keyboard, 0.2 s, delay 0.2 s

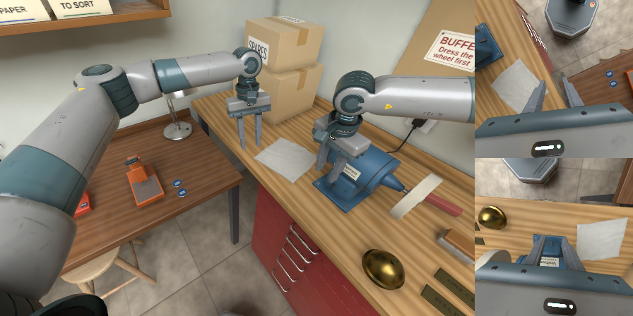R 265 450 386, 12 99 4, -47 2 88, 42. L 45 452 518, 9 99 -13, -97 5 -25, 42. Camera 607, 0 71 70, 100 0 0

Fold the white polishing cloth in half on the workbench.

R> a11 f24 w19 i1 e8 l1 L> d10 f23 w17 k1 q4 l1
